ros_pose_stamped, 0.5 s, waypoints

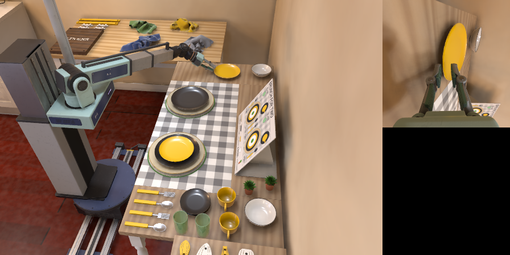R 687 572 37, 85 -1 -53, 53 -1 85, 20. Camera 855 -1214 1181, -13 72 -68, 99 14 -4
pose: {position: {x: 0.6868, y: 0.5723, z: 0.0374}, orientation: {x: 0.623, y: 0.613, z: 0.340, w: 0.346}}
gripper: {position: 0.0201}

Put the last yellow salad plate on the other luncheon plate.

pose: {position: {x: 0.7071, y: 0.5715, z: 0.0265}, orientation: {x: 0.625, y: 0.613, z: 0.340, w: 0.344}}
